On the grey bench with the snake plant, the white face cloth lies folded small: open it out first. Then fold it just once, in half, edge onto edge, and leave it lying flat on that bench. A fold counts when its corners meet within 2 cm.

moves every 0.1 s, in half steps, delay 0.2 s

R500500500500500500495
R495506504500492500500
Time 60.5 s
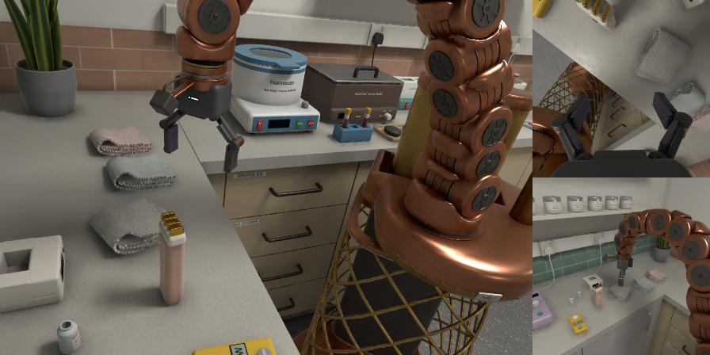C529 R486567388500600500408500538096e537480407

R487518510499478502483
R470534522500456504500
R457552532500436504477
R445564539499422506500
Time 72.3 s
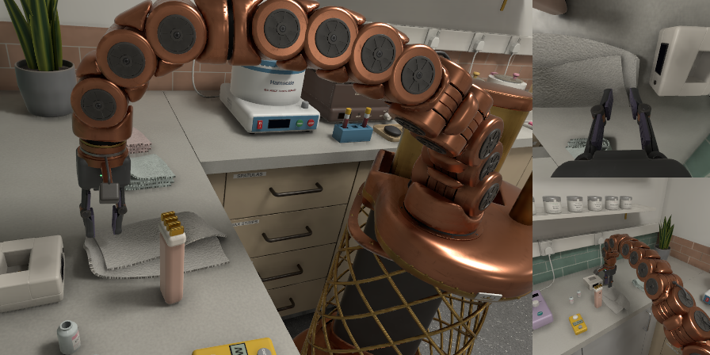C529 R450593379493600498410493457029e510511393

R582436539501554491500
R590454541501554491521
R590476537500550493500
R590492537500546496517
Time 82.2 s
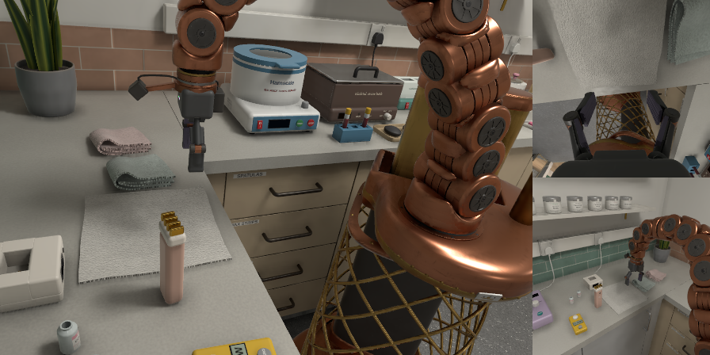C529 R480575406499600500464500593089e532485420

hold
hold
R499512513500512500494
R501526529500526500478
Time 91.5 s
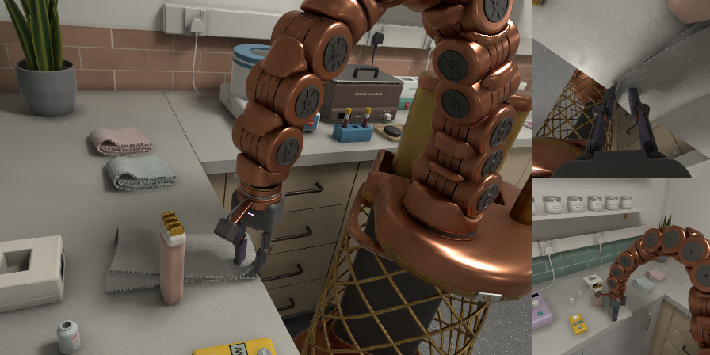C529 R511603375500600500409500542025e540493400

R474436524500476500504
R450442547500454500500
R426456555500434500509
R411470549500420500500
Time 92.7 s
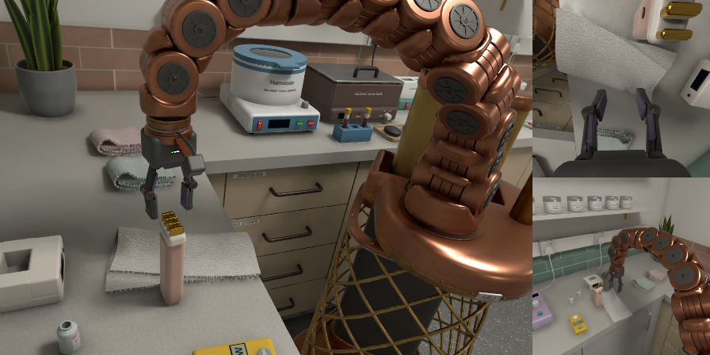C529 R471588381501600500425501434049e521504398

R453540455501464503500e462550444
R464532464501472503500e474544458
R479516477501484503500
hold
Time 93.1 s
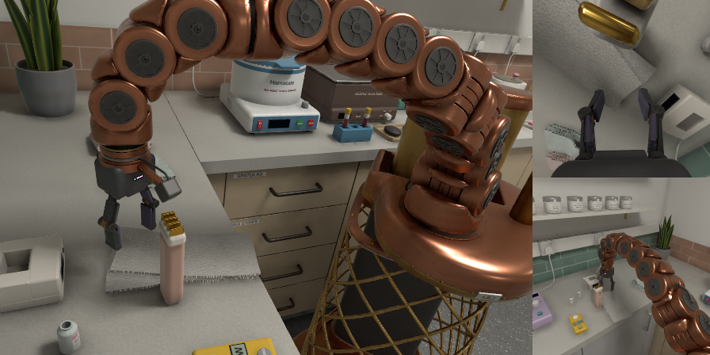C529 R460596371502600501447502415055e513515385

R498500499
hold
hold
R502512501500508500500
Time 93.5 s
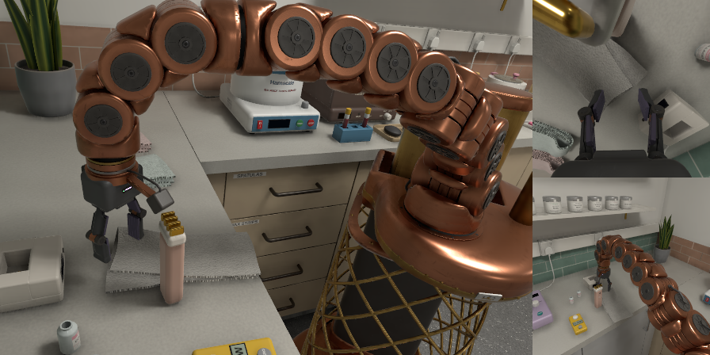C529 R458597370501600502452502413055e512516383

R502524501500516500500
R502534501500518500500
R501538498500514500500
R501532498500508500500
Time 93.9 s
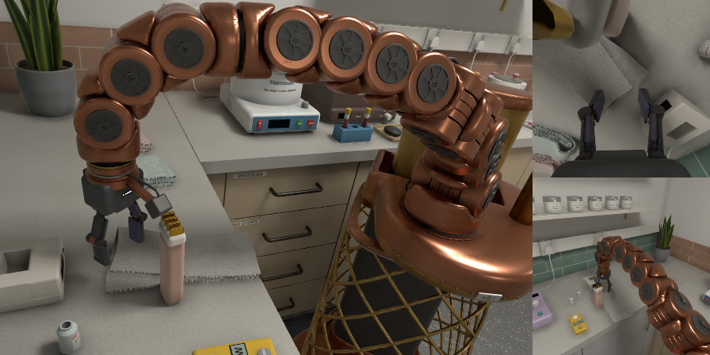C529 R458600370501600502445502416055e511519383

R503522499500504500493
R505510503
R506504506500500500485
R505500508
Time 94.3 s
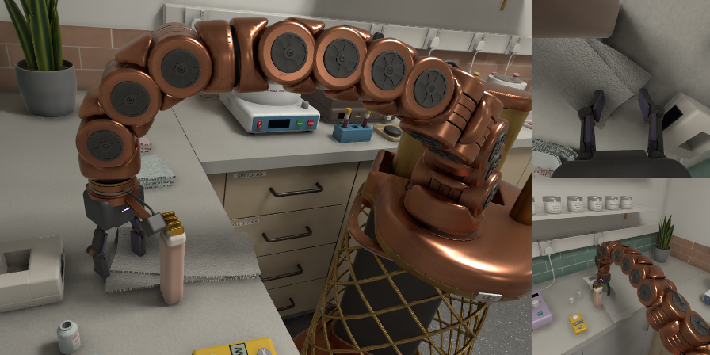C529 R459606370501600501440502420052e511521383

R505500508499500502490
R505500508499500502490
R505498508500500500490
R505500508500500500490
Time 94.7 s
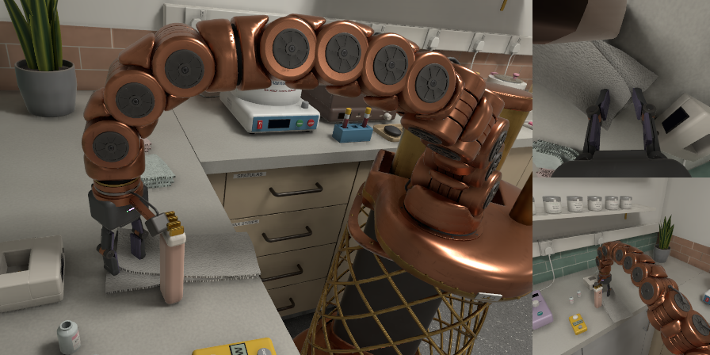C529 R460606371501600502441502420033e512519385

R506502509497500501490
R506502509497500501490
R506502509500500500492
R506502509501500498494
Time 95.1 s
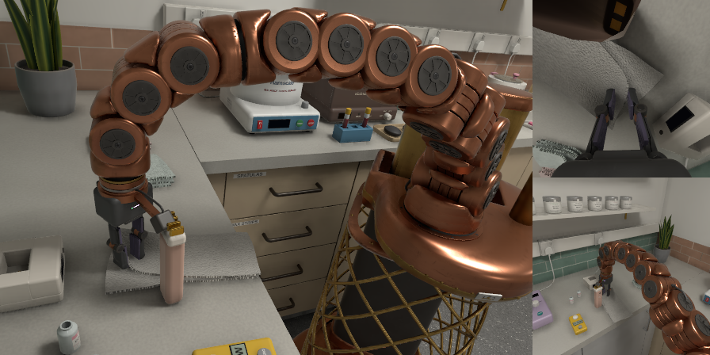C529 R461606373501600501441501420013e512518388

R505500510500500500495
hold
R501498503
R498488499
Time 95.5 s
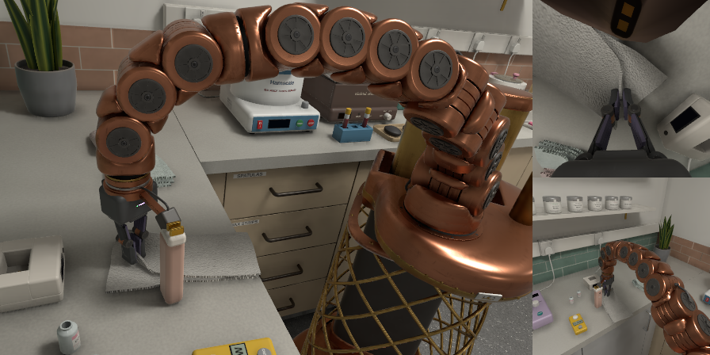C529 R462606375501600501441502419004e513517389

R498478499497500501490
R498482499
hold
R500498500499500502500
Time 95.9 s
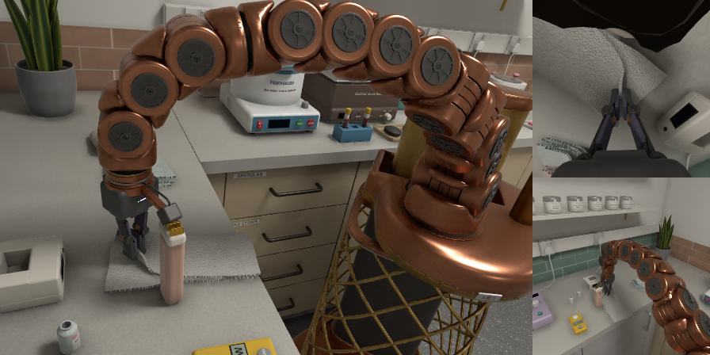C529 R462603375501600500441501419003e514515390

hold
hold
hold
R500500493
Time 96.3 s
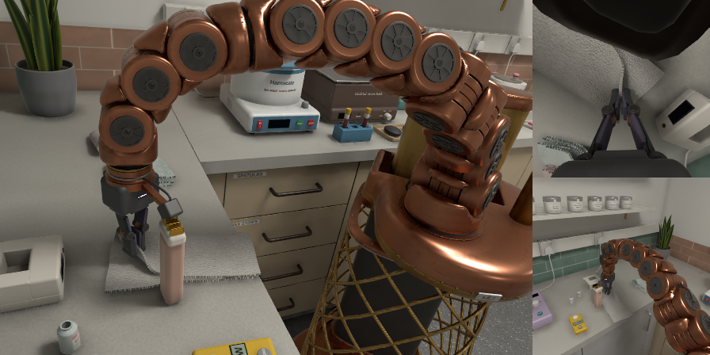C529 R462603375500600500441500419003e514514391

R498498485499498497500
R493496472498496496500
R491496464499494494500
R492498460499494494500
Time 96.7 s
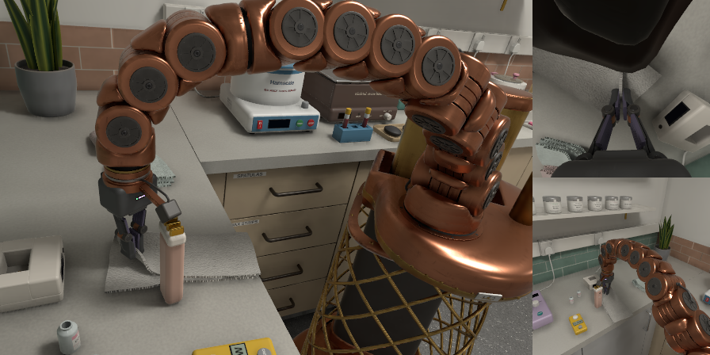C529 R461602371502600499442500418003e513516388

R491498457499494494500
R494500464498494496500
R494508468498494496500
R497510482
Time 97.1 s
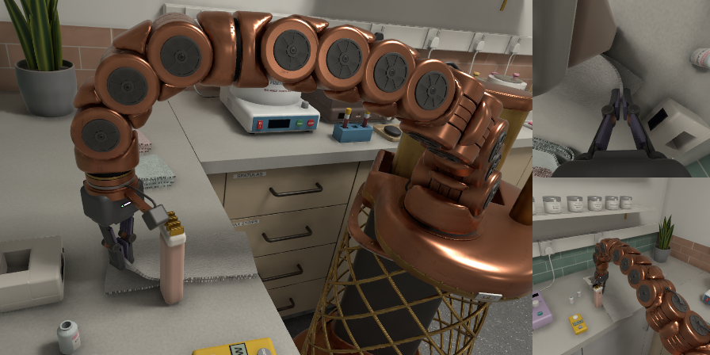C529 R460602363505600498445501416003e511521380

R498508492
R499504497
R500502500
hold
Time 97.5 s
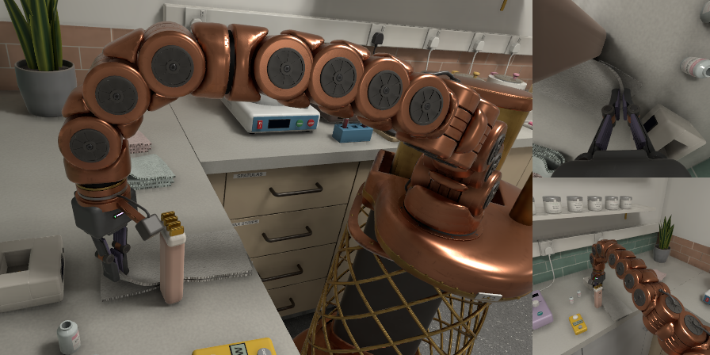C529 R459603361506600498446501416003e510524378

hold
hold
R500498493500498500500
R499496486498496499500
R498496480500496500500
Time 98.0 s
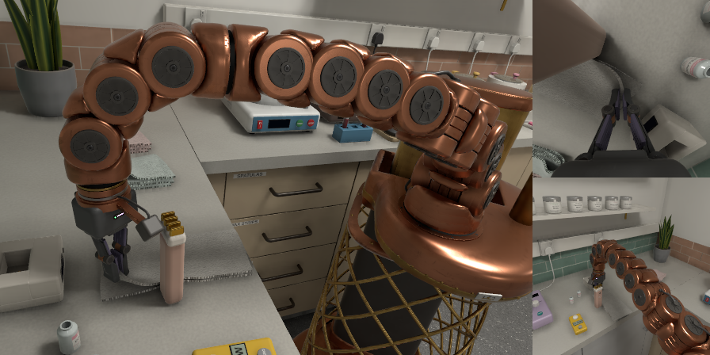C529 R460603361506600498446501416003e510524377

R498500480500494500500
R502504485
R501508494
hold
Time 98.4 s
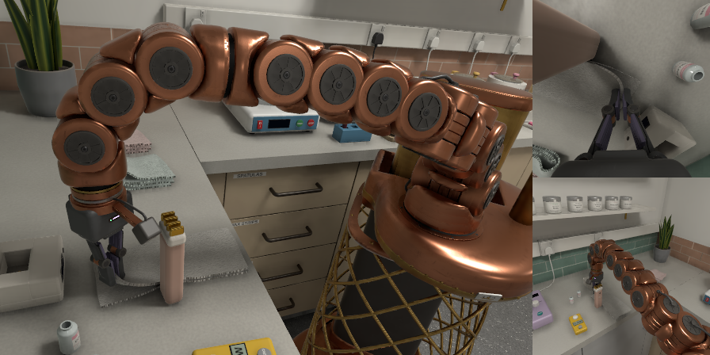C529 R459603357506600498449501414003e509526375

hold
hold
hold
R500500500500500500527
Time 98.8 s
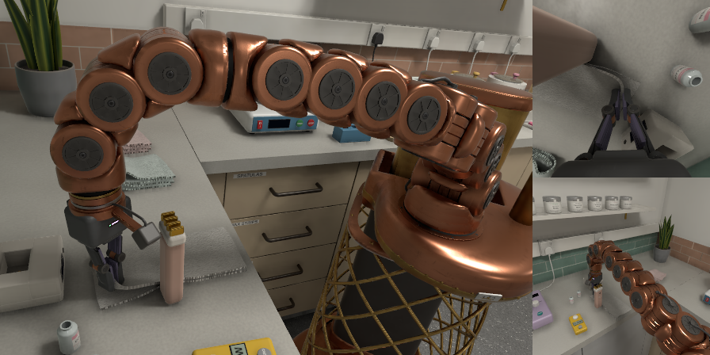C529 R459604357507600497449501414003e509526375

hold
hold
hold
hold
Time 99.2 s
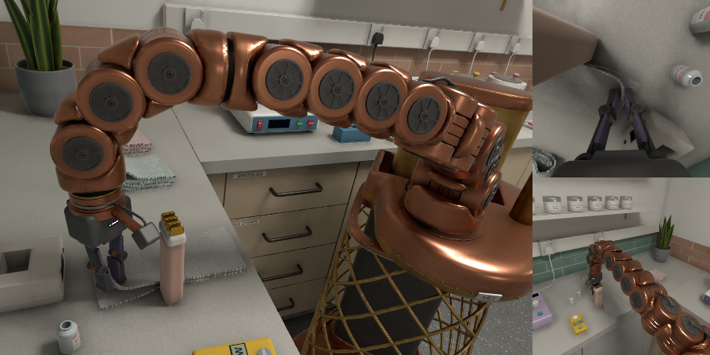C529 R459604357507600497449501414018e509526375

hold
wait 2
R501498498
R501488498
R502476501
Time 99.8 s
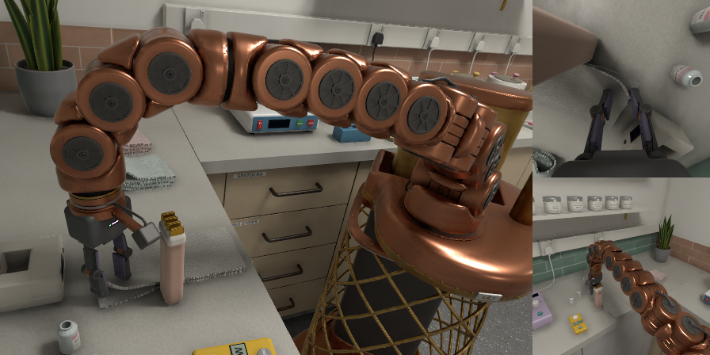C529 R459603357507600497449501414030e509526375

R501456506500502500500
R501442510500504500516
R502436527501514503500
R506438548502526504538
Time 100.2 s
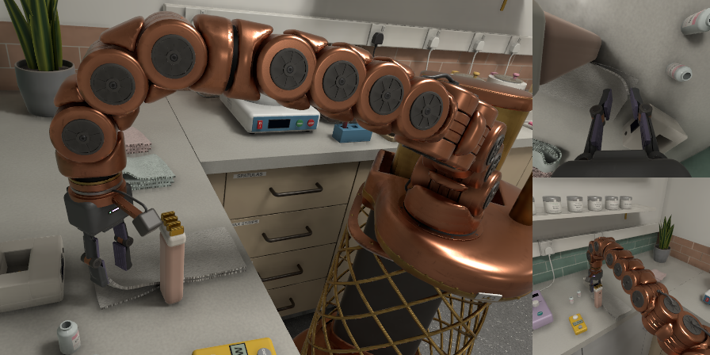C529 R459593358506600497447501415031e511521376

R509440569503538502500
R512444580503544502540
R510448586504546505539
R512450583504544505539
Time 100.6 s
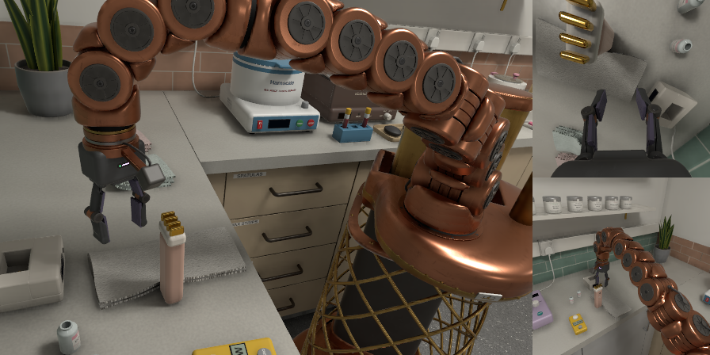C529 R461583370503600498429501430058e515509386

R511462563503534502500
R506474544503522502500
R502488520503510499500
hold
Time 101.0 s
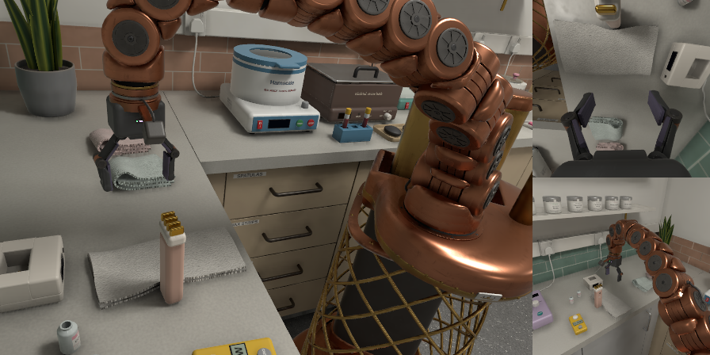C529 R463574384500600499414499450092e520500397

R500502500
hold
hold
R514498499500512500500
